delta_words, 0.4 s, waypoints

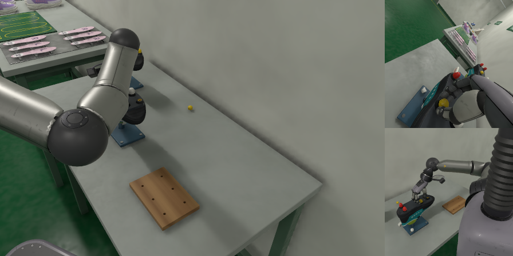R -211 434 729, 0 100 0, -51 0 86, 15, tips 11 26 105, 20 53 105, 5 53 105, -9 36 47. Base. Camera 619, 1 61 80, 100 -2 0

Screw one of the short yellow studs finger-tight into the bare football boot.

R right 2 away 1 ccw 60 open 12t501493499i500506500m500506500r500498507 B500500500
